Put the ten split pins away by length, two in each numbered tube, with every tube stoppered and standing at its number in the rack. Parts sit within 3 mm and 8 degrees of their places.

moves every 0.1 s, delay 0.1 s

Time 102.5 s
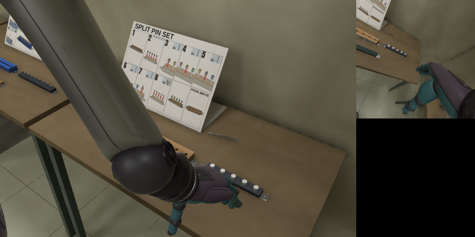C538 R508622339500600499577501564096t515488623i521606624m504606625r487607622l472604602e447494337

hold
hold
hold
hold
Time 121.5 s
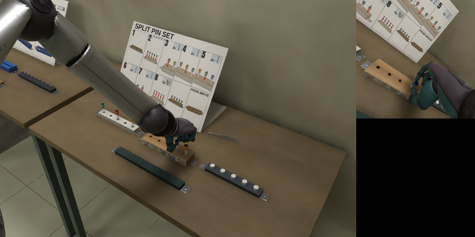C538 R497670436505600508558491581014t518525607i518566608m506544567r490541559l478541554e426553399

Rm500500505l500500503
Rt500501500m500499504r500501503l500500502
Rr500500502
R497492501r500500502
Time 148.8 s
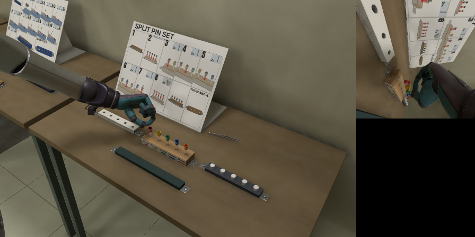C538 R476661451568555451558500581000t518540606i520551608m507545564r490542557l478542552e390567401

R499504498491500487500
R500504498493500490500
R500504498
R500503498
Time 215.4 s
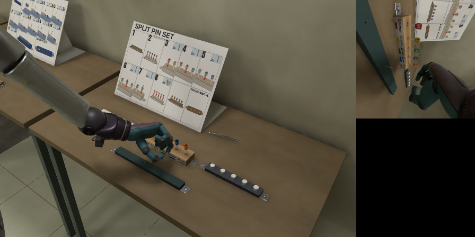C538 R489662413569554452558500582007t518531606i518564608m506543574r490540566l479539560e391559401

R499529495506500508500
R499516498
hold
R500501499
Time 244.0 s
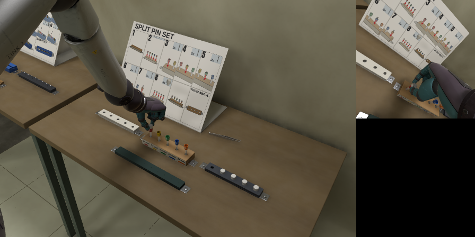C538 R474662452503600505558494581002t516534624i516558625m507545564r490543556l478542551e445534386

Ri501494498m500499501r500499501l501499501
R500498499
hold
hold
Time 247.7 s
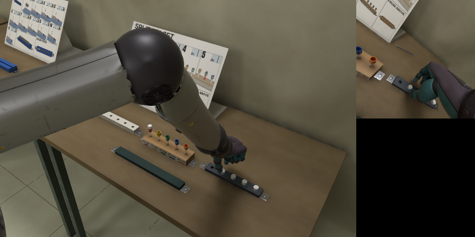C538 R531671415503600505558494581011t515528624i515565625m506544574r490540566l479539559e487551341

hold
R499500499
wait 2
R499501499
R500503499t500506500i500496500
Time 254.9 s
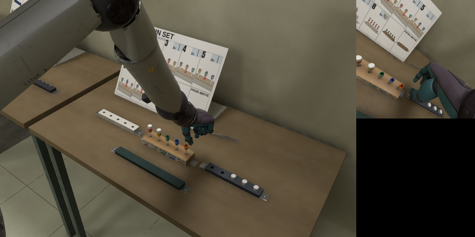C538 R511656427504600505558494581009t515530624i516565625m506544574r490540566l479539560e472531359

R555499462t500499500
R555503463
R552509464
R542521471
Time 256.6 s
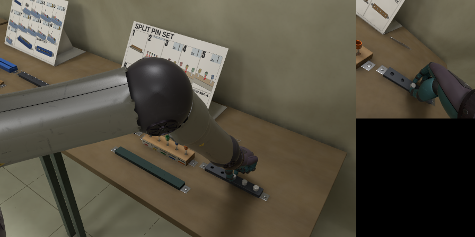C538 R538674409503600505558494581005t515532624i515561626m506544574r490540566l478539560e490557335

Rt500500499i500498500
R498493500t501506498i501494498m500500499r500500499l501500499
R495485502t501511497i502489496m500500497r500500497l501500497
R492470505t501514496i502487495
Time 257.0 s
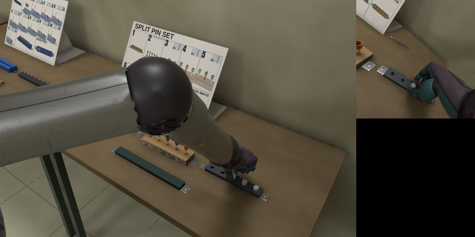C538 R538673409503600505558494581003t515533624i516559626m506544574r490540566l479539559e490557335

R488458508m500500497r500500497l501500497
R479454514t501515495i502486495m500500497r500500497l501500497
R468459521i502487495m500500497r500500497
R456473529m500500497r500500497l500500498
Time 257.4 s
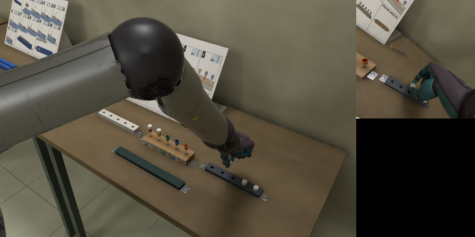C538 R533660413504600505558494581002t515534624i516558625m507544570r490540561l479539555e487545337

R449486534m500500497r500500497l500500498
R445495536e472481547
R445499536t502514496m500500497r500501498l500501498e470486547
R445499536e467488547
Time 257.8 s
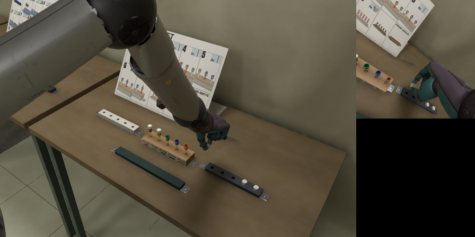C538 R516656424503600505558494581002t515534624i516559625m507544566r491540558l479539553e478534350

R445498536m500500497e463489547
R445498536m500501498r499501499l500501499e460491546
R447500534e459494544
R460506526e470502534
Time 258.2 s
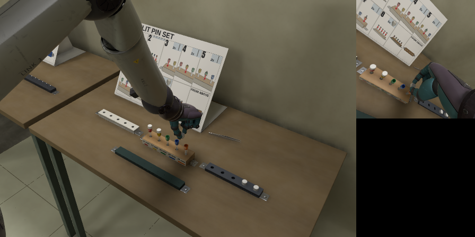C538 R498655436503600505558494581003t515534624i516559625m507545563r490541557l479541551e466530365

R473512516r500502499l500501500
R487512506
hold
hold
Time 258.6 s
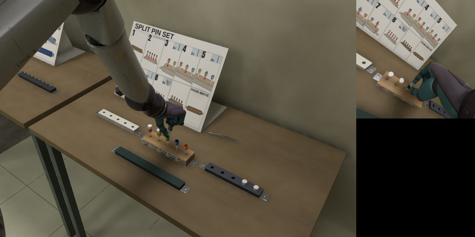C538 R489659441504600505558494581003t515534624i516559625m507545563r490543556l478542551e458531374

hold
hold
R499501499
R499502499
R499504499
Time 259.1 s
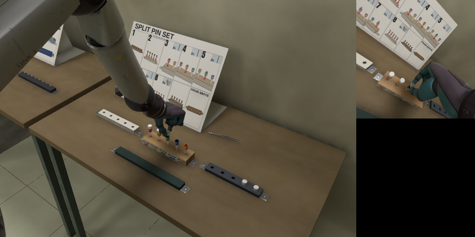C538 R489659441503600505558494581003t515534624i516559625m507545563r490543556l478542551e458532375

R500505499
R500507499
R500508499
R500507499
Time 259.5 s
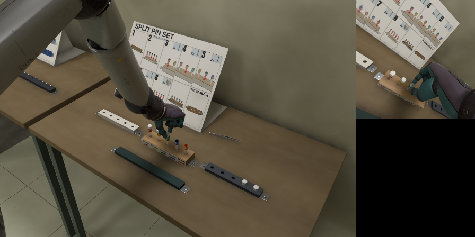C538 R489661442503600505558494581003t515534624i516559625m507545563r490543556l478542551e459533375

R499505498
R499504498
hold
R499500498
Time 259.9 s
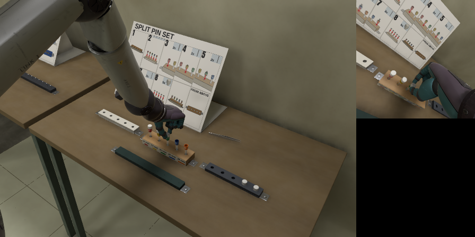C538 R489662442504600505558494581003t515534624i516559625m507545563r490543556l478542551e459535375

R499497497
R499495497
R500495498
hold
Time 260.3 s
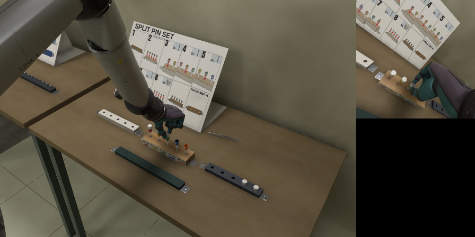C538 R488662441503600505558494581003t515534624i516559625m507545563r490543556l478542551e459534375

hold
hold
hold
R500500498
R500501498t501511497i501490497
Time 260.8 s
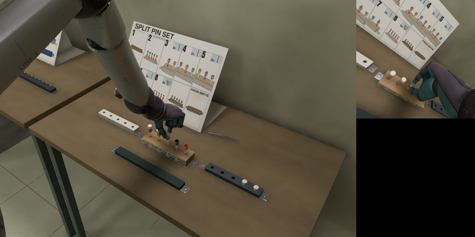C538 R489661441503600505558494581003t515534624i516559625m507545563r490543556l478542551e459533375

R500502498t500504499i500497499
R500502499t500499500i500501500
R500502499t500497500i500503500
Rt500495500i500504500
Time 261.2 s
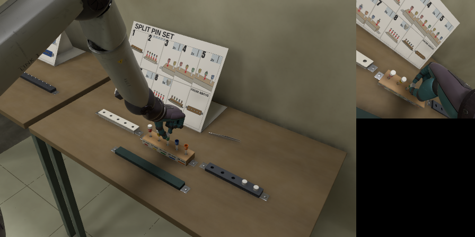C538 R489662441503600505558494581005t515533624i515561626m507545563r490543556l478542551e459534375

Rt500493500i499507500m500498503r500498503l501498502
Rt500495500i499505500m500499503r500498506l500499503
Rm500499507r500500505l500498506
Rr500500503
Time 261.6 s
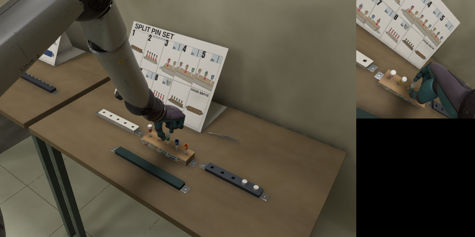C538 R489662441504600505558494581014t515526624i515567625m507544566r490541560l478540554e459534375

R502493497t500502500i500498500m499500507r500499505l501499505
R508483493r500498504
R520479486m500500502r500499503
R535483476m500500501r500500501
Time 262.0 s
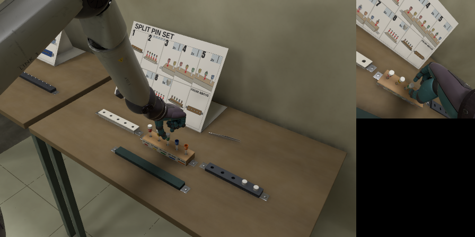C538 R491658440504600505558494581012t515528624i515566626m506543573r490540566l479539559e460531373

R546493467
R552498463
R552500462
R553499461
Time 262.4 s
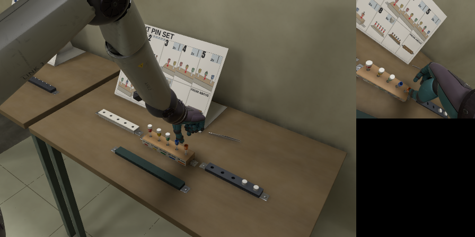C538 R505657431504600505558494581011t515528624i515566626m506543574r490540566l479539560e468531364

R553499460
R555498461
R555498461
R555498461
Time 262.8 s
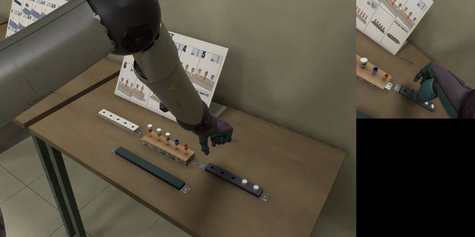C538 R523657419503600505558494581011t515528624i515566626m506543574r490540566l479539560e479535348

R553501461
R550507463
R539520471
R523536482
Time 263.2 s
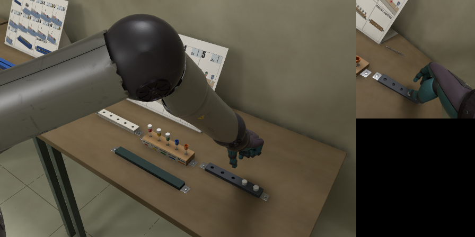C538 R543659405503600505558494581011t515528624i515566626m506543574r490540566l479539560e488545331

R509544493
R502540498
R500527500
hold
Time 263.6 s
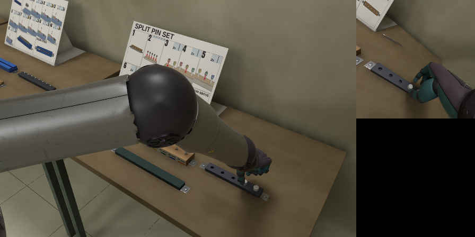C538 R545671404503600505558494581011t515528624i515566626m506543574r490540566l479539560e491556329

R499505500
hold
hold
hold
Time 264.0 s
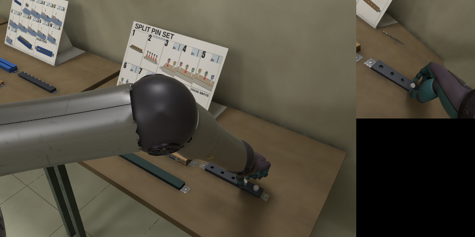C538 R545673404503600505558494581011t515528624i515566626m506543574r490540566l479539560e491560329

R500500499
R500501499t500504500i501494500
hold
Rt500504500i501494500
Rt500504500i500494500
Rt500504500i500498500
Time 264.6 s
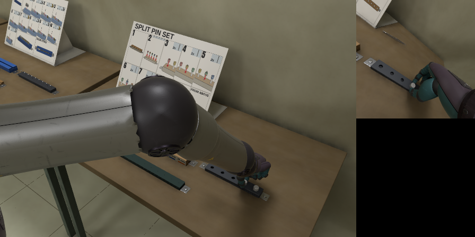C538 R545674404503600505558494581005t515532624i516560626m506543574r490540566l479539560e491560329

Rt500503499i500495498
Rt501508497i502490496m500500498r500500498l500500498
R499500500t501513495i502486494m500500497r500500497
R499499500t501514495i502486495m500500497r500500497l501500497
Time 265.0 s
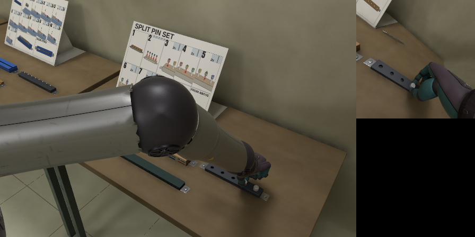C538 R546674404503600505558494581003t515533624i516558625m506543573r490540565l479539559e491561329

R497493501m500500497r500500497
R495484502t501512497i502489497m500500497r500500497l501501497
R492470505t501507499i501493498m500500497r500500497
R488459509t501505499i501494498m500500497r500500497l500500498
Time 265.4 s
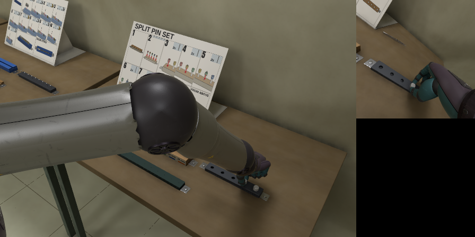C538 R545672404503600505558494581002t515533624i516558625m506544570r490540562l479539556e491559329

R477455516m500500497r500501498l500500498
R466459523t501507498m500500497l500501498
R455472529
R448485534r499501499
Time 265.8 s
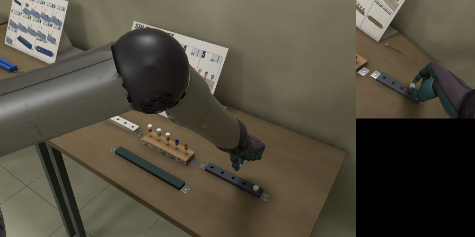C538 R539659409504600505558494581003t515532624i516558625m506544566r491541559l479540553e487544334

R445495536r499501499
R444498537
R444499535r500501500
R444499535e469486546
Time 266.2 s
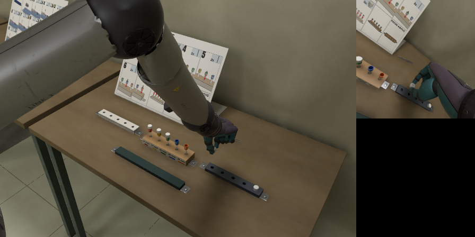C538 R519655422503600505558494581003t515533624i516558625m506544565r490542558l479541552e477533352

R445500535e467490546
R448501535e466494545
R460507527e473501537
R473512518e484508526
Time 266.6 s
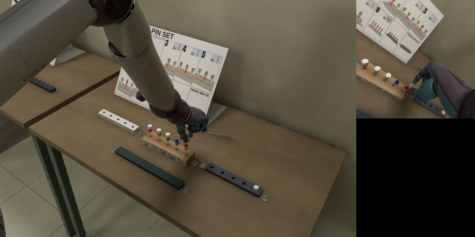C538 R501656433503600505558494581003t515533624i516558625m506544565r490542558l479541552e466530366

R487512508
hold
hold
hold
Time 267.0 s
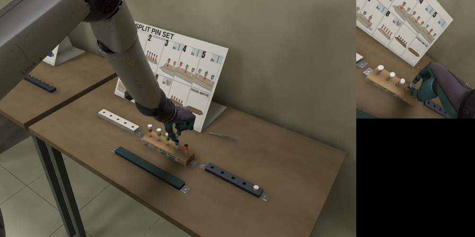C538 R496659437503600505558494581003t515533624i516558625m506544565r490542558l479541552e464533369

hold
R501500498
R502500497
R502502497
R501504497
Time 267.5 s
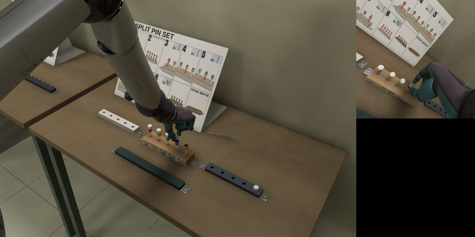C538 R496660437504600505558494581003t515533624i516558625m506544565r490542558l479541552e465533369

R500507498
R500508498
R500507498
R500505499
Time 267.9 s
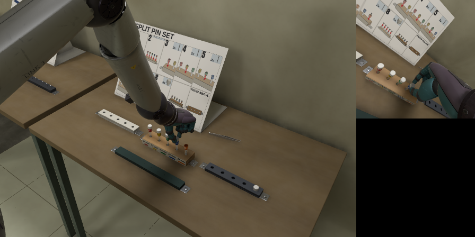C538 R496662436504600505558494581003t515533624i516558625m506544565r490542558l479541552e466535369

R500504499t501508498i501493498m500501500
R500503499t501509497i501492497m500501499r500501499
R500499498t502511497i502490497r500501498l500501499
R500495498t502512496i502489496m500500498
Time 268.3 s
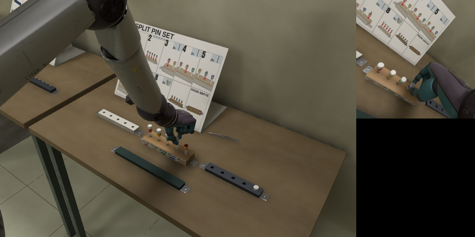C538 R497663436504600505558494581003t515533624i516558625m506545565r490542558l479541552e466536369

R500493498t502513496i502487496
R500493498t502511496i502489496m500500499l500500499
Rt501507498i501493498
Rt501505499i501495499m500500501l500499500
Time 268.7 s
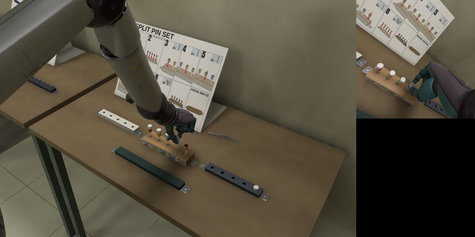C538 R497661436504600505558494581002t515534624i516558625m506545563r490543556l478542551e465534369

Rr500500501l501500501
hold
Rm500500501r500499501l501500501
hold
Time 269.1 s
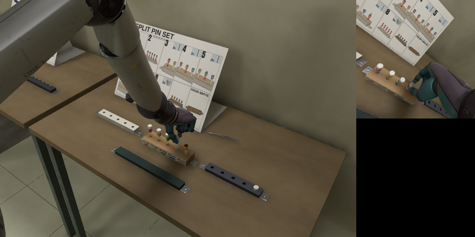C538 R497661436504600505558494581003t515533624i516559626m507545564r490542557l479541552e465534369

R500500499
R500502498
R500503498t500503499i500497499
R500503498t499500500i500499500
Rt500498500i500502500
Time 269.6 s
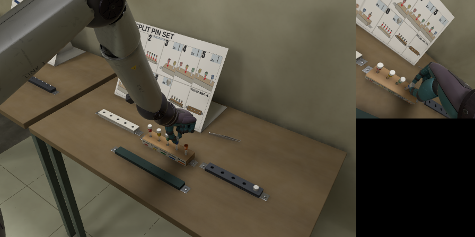C538 R497662436503600505558494581004t515532624i516559626m507545564r490542558l479541552e466535369

Rt500496500i500504500
Rt500492500i499510499m500500502r500500502l500499502
Rt500495500i499508499m500498504r500499504
Rt500498500i499504500m500500503l500499505
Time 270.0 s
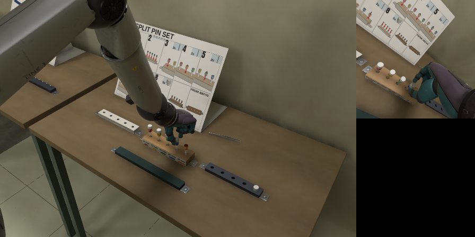C538 R497662436503600505558494581013t515527624i516566625m507545566r490542559l479541553e466535369

Rm500498504r500500504l500499504
R500498498t500502500m500500506r500499505l500499505
R504488495t500507499i500495499r500499503l500499502
R511479491t500501500i500498499r500499502l501500502
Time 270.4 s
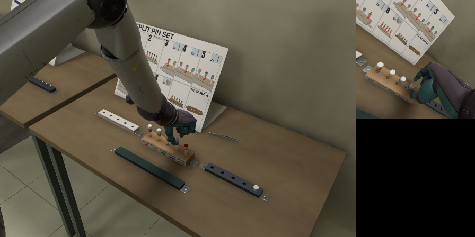C538 R497662436503600505558494581013t515527624i515568626m507543572r490541565l478539559e466535369

R527480482t500504499i500494499l501500500
R541488472t500498500i500501500
R551495465i500501501
R554498462t500498501
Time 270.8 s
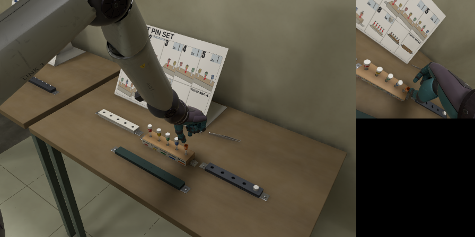C538 R506656430504600505558494581009t515530624i515564625m507544574r490540566l479539559e469531363

R554497461
R553497461
R553498461
R552499462
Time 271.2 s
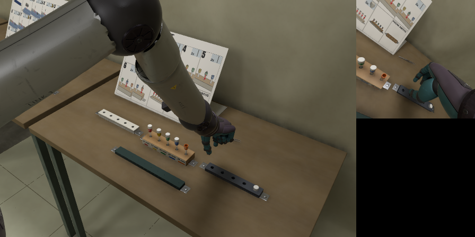C538 R524656418503600505558494581011t515528625i515566626m507544574r490540566l479539559e480535347

R552499462
R552500461
R550506462
R546515465
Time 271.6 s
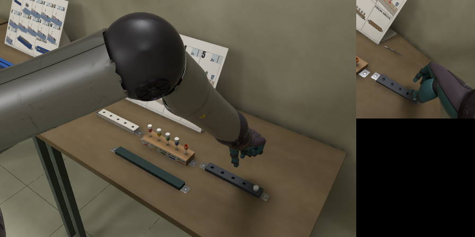C538 R542656406503600505558494581011t515528625i515566626m507544574r490540566l479539559e487542332

R532531476
R517543487
R505543496
R500534499
